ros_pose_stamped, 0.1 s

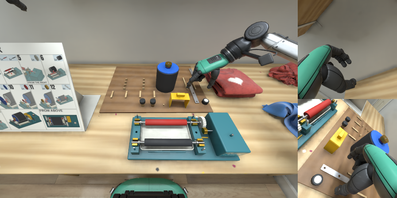R 534 -223 74, 0 1 -100, 1 100 1, 55, tips 15 -1 125, 16 93 126, 6 43 75, -10 40 66, -21 39 59. L 573 336 353, 48 9 -87, -86 -15 -49, 38, tips 15 -20 125, 24 -73 125, 6 -73 125, -10 -40 66, -21 -39 59. Base. Head 0 34. Camera 200 0 374, 65 0 -76, 0 -100 0
right_pose: {position: {x: 0.5345, y: -0.2228, z: 0.0738}, orientation: {x: -0.004, y: -1.000, z: -0.003, w: 0.002}}
right_gripper: {position: 0.0547}
right_thumb: {thumb_x: 0.0154, thumb_y: -0.0014, thumb_z: 0.1249}
right_index: {index_x: 0.0156, index_y: 0.0933, index_z: 0.1256}
right_middle: {middle_x: 0.0065, middle_y: 0.0433, middle_z: 0.0747}
right_ring: {ring_x: -0.0102, ring_y: 0.0400, ring_z: 0.0663}
right_little: {little_x: -0.0215, little_y: 0.0388, little_z: 0.0594}
left_pose: {position: {x: 0.5734, y: 0.3356, z: 0.3528}, orientation: {x: -0.742, y: 0.621, z: -0.160, w: 0.197}}
left_gripper: {position: 0.0380}
left_thumb: {thumb_x: 0.0148, thumb_y: -0.0203, thumb_z: 0.1247}
left_index: {index_x: 0.0237, index_y: -0.0734, index_z: 0.1251}
left_middle: {middle_x: 0.0062, middle_y: -0.0733, middle_z: 0.1253}
left_ring: {ring_x: -0.0095, ring_y: -0.0402, ring_z: 0.0664}
left_little: {little_x: -0.0210, little_y: -0.0388, little_z: 0.0592}
base: {forward: 0.0000, left: 0.0000, turn_left: 0.000}
head: {pan: 0.001, tilt: 0.600}

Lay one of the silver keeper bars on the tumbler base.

right_pose: {position: {x: 0.5478, y: -0.2216, z: 0.0550}, orientation: {x: -0.004, y: -1.000, z: -0.003, w: -0.002}}
right_gripper: {position: 0.0407}
right_thumb: {thumb_x: 0.0154, thumb_y: 0.0084, thumb_z: 0.1172}
right_index: {index_x: 0.0156, index_y: 0.0819, index_z: 0.1137}
right_middle: {middle_x: 0.0065, middle_y: 0.0433, middle_z: 0.0746}
right_ring: {ring_x: -0.0105, ring_y: 0.0401, ring_z: 0.0666}
right_little: {little_x: -0.0212, little_y: 0.0388, little_z: 0.0592}
left_pose: {position: {x: 0.5737, y: 0.3356, z: 0.3526}, orientation: {x: -0.742, y: 0.621, z: -0.160, w: 0.197}}
left_gripper: {position: 0.0379}
left_thumb: {thumb_x: 0.0147, thumb_y: -0.0204, thumb_z: 0.1247}
left_middle: {middle_x: 0.0062, middle_y: -0.0736, middle_z: 0.1253}
left_ring: {ring_x: -0.0096, ring_y: -0.0403, ring_z: 0.0664}
left_little: {little_x: -0.0208, little_y: -0.0388, little_z: 0.0592}
